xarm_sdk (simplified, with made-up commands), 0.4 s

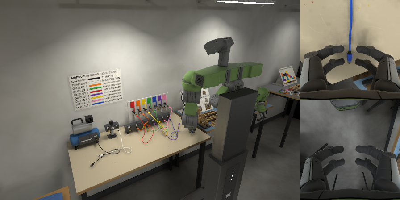R 16 -513 194, 0 0 -100, 100 -8 0, 25, tips 18 -21 131, 18 21 130, -18 21 131, -18 -21 131. L 377 -96 17, 0 0 -100, 85 -52 0, 26, tips 18 21 131, 18 -21 131, -18 -21 131, -18 21 131. Base. Camera -749 950 982, 81 -43 -39, -48 -88 -3
right.set_servo_cartesian([16.3, -512.5, 194.1, -179.9, -0.1, 85.6])
right.set_gripper_position(170)
right.move_thumb(18.3, -20.6, 130.7)
right.move_index(18.4, 20.7, 130.4)
right.move_middle(-18.4, 20.9, 130.8)
right.move_ring(-18.4, -20.7, 130.7)
left.set_servo_cartesian([377.4, -95.6, 17.3, 180.0, 0.0, 58.4])
left.set_gripper_position(172)
left.move_thumb(18.5, 20.8, 130.8)
left.move_index(18.4, -20.7, 130.9)
left.move_middle(-18.4, -20.9, 130.8)
left.move_ring(-18.4, 21.0, 130.7)
base.move(0.0, 0.0, 0.0)

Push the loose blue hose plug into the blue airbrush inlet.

right.set_servo_cartesian([16.5, -512.7, 194.2, -179.9, -0.1, 85.6])
right.set_gripper_position(169)
right.move_thumb(18.4, -20.9, 130.5)
right.move_index(18.4, 21.4, 130.3)
right.move_middle(-18.4, 20.9, 130.9)
right.move_ring(-18.4, -21.3, 130.3)
left.set_servo_cartesian([377.0, -96.3, -3.6, 180.0, 0.0, 58.6])
left.set_gripper_position(104)
left.move_thumb(18.5, 15.8, 130.8)
left.move_index(18.4, -15.7, 130.9)
left.move_middle(-18.4, -15.9, 130.8)
left.move_ring(-18.4, 15.9, 130.7)
base.move(0.0, 0.1, 0.0)
